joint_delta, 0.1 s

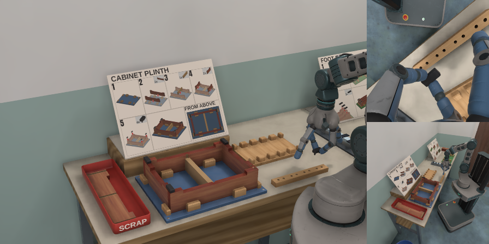R joints 122 -72 -8 137 0 51 -10, 128 -330 90, 0 -1 -100, 77 -64 1, 10, tips 0 -14 156, 104 0 152, 0 15 156, -104 0 153. Torso joints 558. Base. Camera 140 1167 885, 28 -85 -44, -95 -31 -1

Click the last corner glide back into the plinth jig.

R477471469494491538474490t500515492i497500502m500476485r502500501 B500500500
